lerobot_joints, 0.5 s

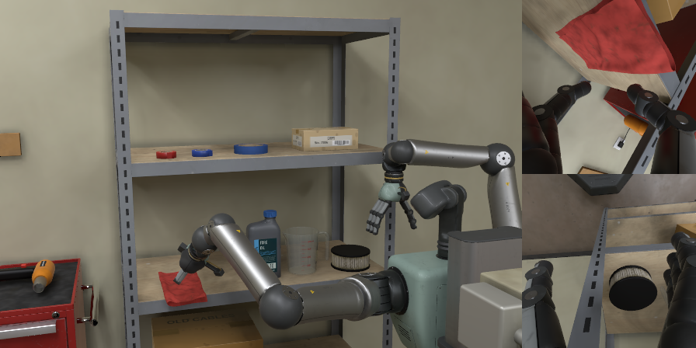R joints 169 3 -106 91 -85 79 79, 303 36 189, 0 0 -100, 0 100 0, 126, tips 0 -75 145, 23 74 147, 0 74 147, -23 74 147. L joints 75 123 -46 102 -65 16 47, 376 700 84, 77 16 -62, -55 65 -52, 40, tips 0 30 145, 23 -101 131, 0 -28 146, -23 -98 133. Torso joints 504. Camera -1202 902 623, 95 -27 -15, -27 -96 -1
{"right_j1.pos": 169.1, "right_j2.pos": 2.6, "right_j3.pos": -105.7, "right_j4.pos": 90.5, "right_j5.pos": -84.8, "right_j6.pos": 78.8, "right_j7.pos": 79.4, "right_grip.pos": 100, "right_thumb_x.pos": 0.0, "right_thumb_y.pos": -75.3, "right_thumb_z.pos": 145.1, "right_index_x.pos": 23.0, "right_index_y.pos": 73.6, "right_index_z.pos": 146.7, "right_middle_x.pos": 0.0, "right_middle_y.pos": 73.6, "right_middle_z.pos": 146.7, "right_ring_x.pos": -23.0, "right_ring_y.pos": 73.6, "right_ring_z.pos": 146.7, "left_j1.pos": 75.2, "left_j2.pos": 122.8, "left_j3.pos": -46.3, "left_j4.pos": 102.1, "left_j5.pos": -65.4, "left_j6.pos": 16.0, "left_j7.pos": 46.7, "left_grip.pos": 32, "left_thumb_x.pos": 0.0, "left_thumb_y.pos": 29.8, "left_thumb_z.pos": 144.7, "left_index_x.pos": 23.0, "left_index_y.pos": -100.9, "left_index_z.pos": 130.7, "left_middle_x.pos": 0.0, "left_middle_y.pos": -27.9, "left_middle_z.pos": 146.4, "left_ring_x.pos": -23.0, "left_ring_y.pos": -97.6, "left_ring_z.pos": 133.5, "t1.pos": 503.9}

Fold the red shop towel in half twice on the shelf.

{"right_j1.pos": 169.1, "right_j2.pos": 2.6, "right_j3.pos": -105.7, "right_j4.pos": 90.6, "right_j5.pos": -84.8, "right_j6.pos": 78.8, "right_j7.pos": 79.4, "right_grip.pos": 100, "right_thumb_x.pos": 0.0, "right_thumb_y.pos": -75.3, "right_thumb_z.pos": 145.1, "right_index_x.pos": 23.0, "right_index_y.pos": 73.6, "right_index_z.pos": 146.8, "right_middle_x.pos": 0.0, "right_middle_y.pos": 73.6, "right_middle_z.pos": 146.8, "right_ring_x.pos": -23.0, "right_ring_y.pos": 73.6, "right_ring_z.pos": 146.8, "left_j1.pos": 81.7, "left_j2.pos": 122.8, "left_j3.pos": -51.8, "left_j4.pos": 99.2, "left_j5.pos": -65.9, "left_j6.pos": 21.5, "left_j7.pos": 60.8, "left_grip.pos": 32, "left_thumb_x.pos": 0.0, "left_thumb_y.pos": 30.3, "left_thumb_z.pos": 144.9, "left_index_x.pos": 23.0, "left_index_y.pos": -103.2, "left_index_z.pos": 128.5, "left_middle_x.pos": 0.0, "left_middle_y.pos": -27.4, "left_middle_z.pos": 146.9, "left_ring_x.pos": -23.0, "left_ring_y.pos": -102.2, "left_ring_z.pos": 129.0, "t1.pos": 503.9}
